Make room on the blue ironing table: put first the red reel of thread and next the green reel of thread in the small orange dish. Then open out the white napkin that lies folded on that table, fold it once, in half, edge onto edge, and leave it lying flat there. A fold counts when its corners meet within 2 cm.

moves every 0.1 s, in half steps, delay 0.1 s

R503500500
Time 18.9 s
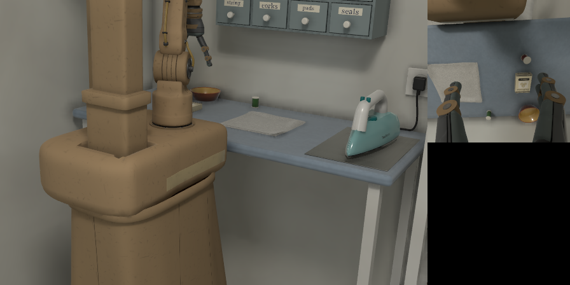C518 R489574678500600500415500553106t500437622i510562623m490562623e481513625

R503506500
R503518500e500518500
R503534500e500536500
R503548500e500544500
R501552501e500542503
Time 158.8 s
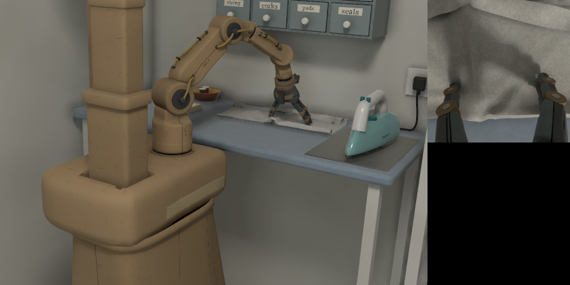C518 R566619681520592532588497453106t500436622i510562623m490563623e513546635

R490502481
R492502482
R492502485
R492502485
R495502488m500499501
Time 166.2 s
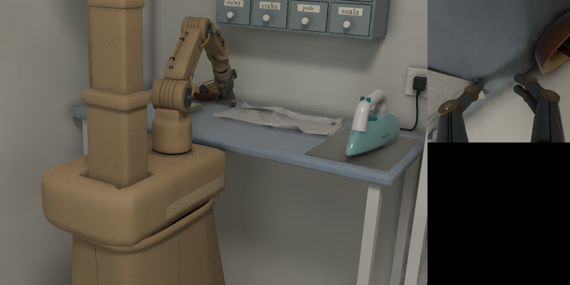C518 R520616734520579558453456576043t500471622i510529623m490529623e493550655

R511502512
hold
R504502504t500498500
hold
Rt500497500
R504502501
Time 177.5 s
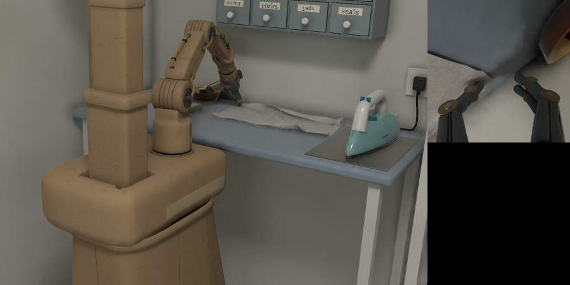C518 R525616737522575562452453574044t500471622i510529623m490529623e496552656

R495500479t500496501
R493502481
R496502486
R498500490
R501492496
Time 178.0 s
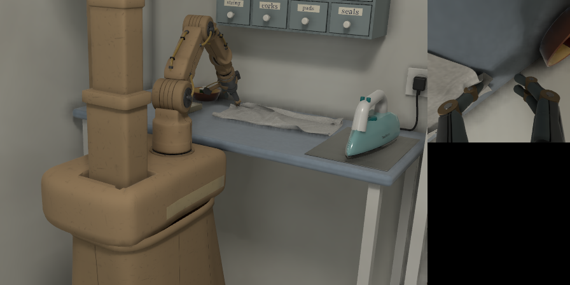C518 R523616732522575562452453574044t500470622i510529623m490529623e494548653

R504482501
R512470508t500500499
R518468513t500502499
R525478523
R530490527t500502500
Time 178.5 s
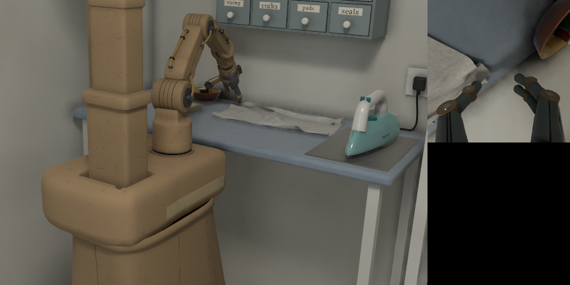C518 R525610733522575562452453574046t500468622i510529623m490529623e495547652

R522496517
R509498505
hold
hold
R510510506
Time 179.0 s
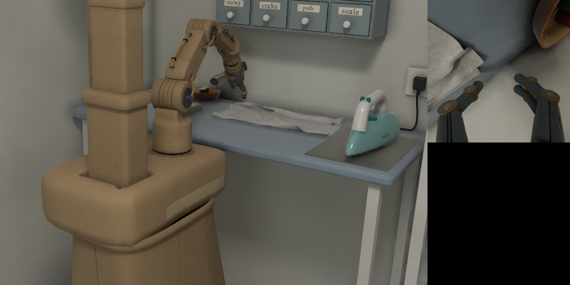C518 R529609737522575562452453574044t500470622i510529623m490529623e497551654

R518520513
R515526510
R507524504
R503520500
R501516499
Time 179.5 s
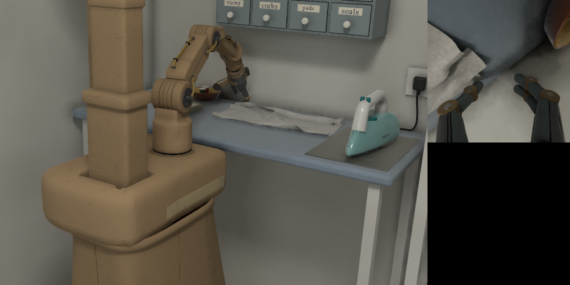C518 R531614739521575562452453574044t500470622i510529623m490529623e499555657

R501510499
R501504499
R497504500
R493504502
R487502502t500498500
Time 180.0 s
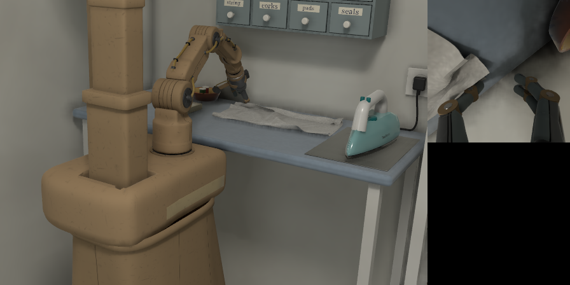C518 R531616739522575562452453574043t500471622i510529623m490529623e499556657

R485502502
R483502501
R485502502
R487502502t500497501
R490502502
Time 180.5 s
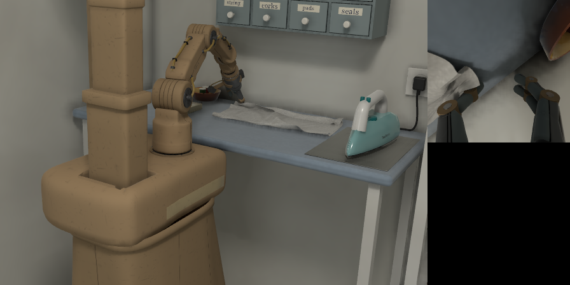C518 R526616740522575562452453574044t500471622i510529623m490529623e497555658

hold
R500504500
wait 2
R503492503t500504500i500495500m500495500
R503480503t500505500
R503470500502506504500m500495500
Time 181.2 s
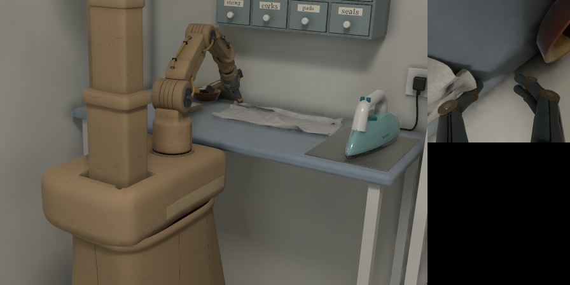C518 R526615740522575562452453574044t500470622i510528623m490528623e496554658

R507468495505514510500t500505500i500495500m500496500
R509476490513534525500t500504499i500497499
R515486484521554540500t500502500i500498500
R517492481524562545500t500503500i500498500m500498500
R516496479524562548500t500507499i500495500m500495499
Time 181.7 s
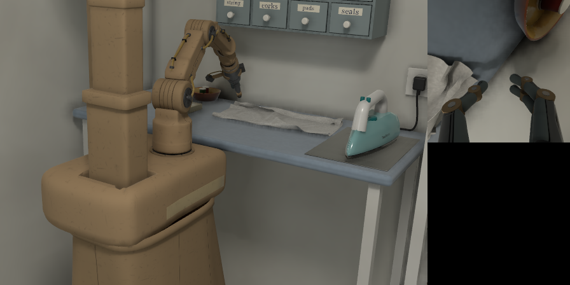C518 R527609738524574563481440578031t500477622i510522623m490523623e496551655

R514498481526560549500t500500501i500499500m500499500
R514500481526560549500t500498500
R515500484526560549500
R512502489523560550500t500498500
R505504497521560551500i500501500m500501500
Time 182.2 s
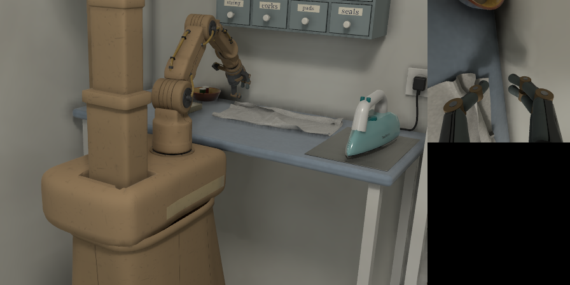C518 R531608733528570565551431552028t500478622i510521623m490521623e496547651

R500506506520560553500
R498506509519560554500
R498508511517560556500
R498508511519560554500
R498506511517558550500
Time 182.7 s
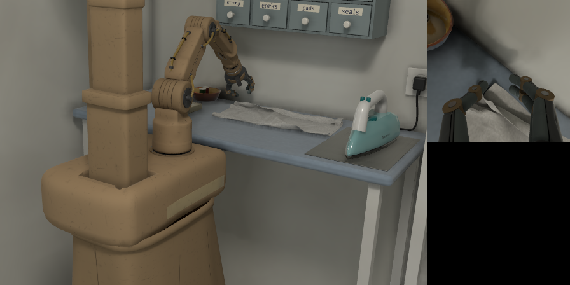C518 R531610735528573562593464499030t500477622i510522623m490522623e496549653

R498504509515550543500
R498504506512538532500
R500502503505522518500
hold
hold
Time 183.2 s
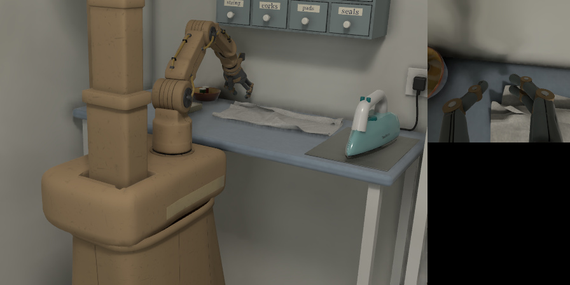C518 R530611737528576559591499458030t500477622i510522623m490522623e496552656

hold
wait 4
R504510496
R507520493501500501500
R507524493
R505524494
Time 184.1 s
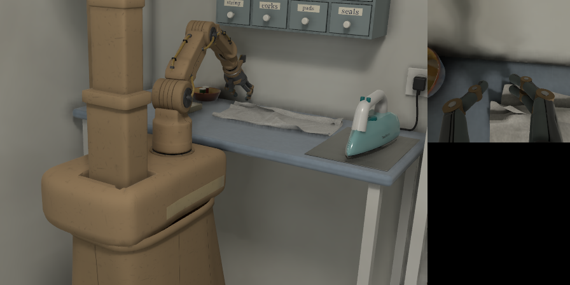C518 R531613736527575560591500458030t500477622i510522623m490522623e497552656

R503520497
R501516499
R503510500
R503504500
R500504500
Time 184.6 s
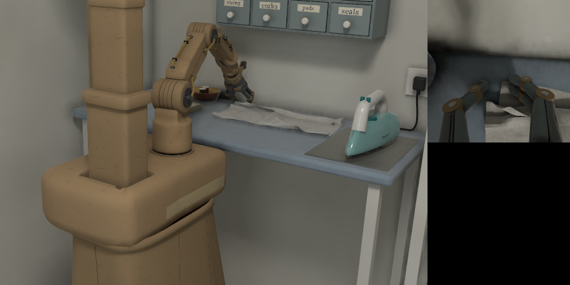C518 R531618736527575560591500458030t500477622i510522623m490521623e497554657

R497504500
R496504502
R493504502m500500501
R493504502
R493504502m500497500
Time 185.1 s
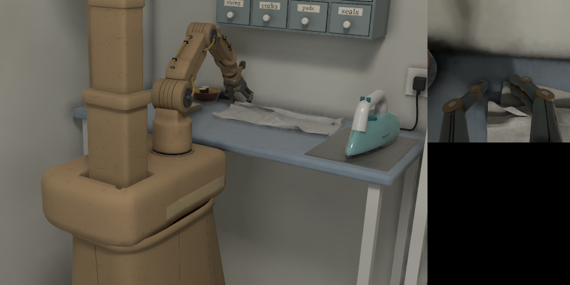C518 R530618736528575560591500458031t500477622i510522623m490524623e497554657

R493504502
R495504503m500494499
R496504502
Rm500494500
hold
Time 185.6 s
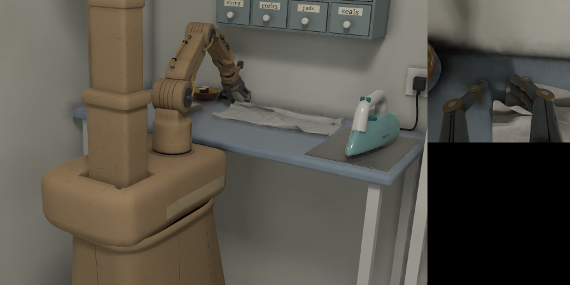C518 R529618736528575560591500458031t500477622i510522623m490524623e496553657

Rm500495500
hold
R501498501m500495499
R503494500
R512492495m500499499
R522496490m500502500
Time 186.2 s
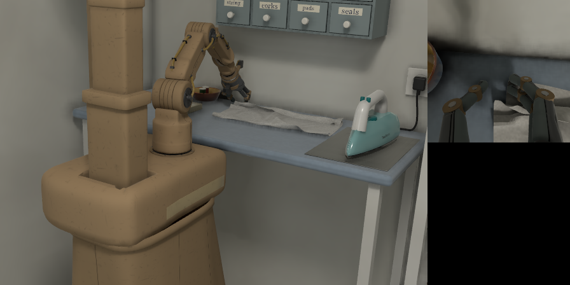C518 R529617736527575560591500458028t500477622i510522623m490518623e496553657

R515504492m500503500
R505508497
R500506500m500502500
hold
R497500500
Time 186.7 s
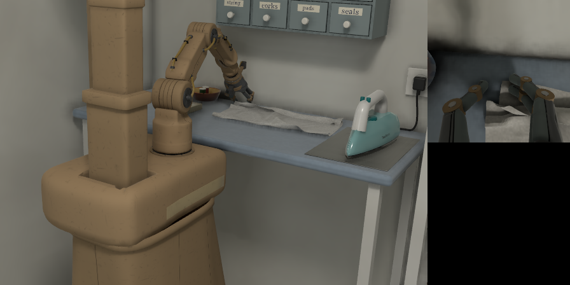C518 R531618735527575560591500458030t500477622i510522623m490521623e497553656

R494500500
R493500502
R492500503m500500501
R492500503
R493500502
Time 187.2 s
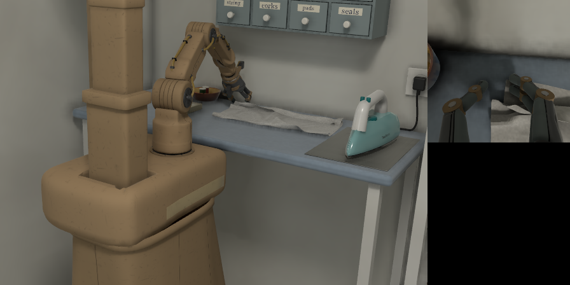C518 R529618736527575560591500458030t500477622i510522623m490522623e496553657

Rm500499500
R500502500
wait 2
R503490503m500498499
R502476504
R499466499
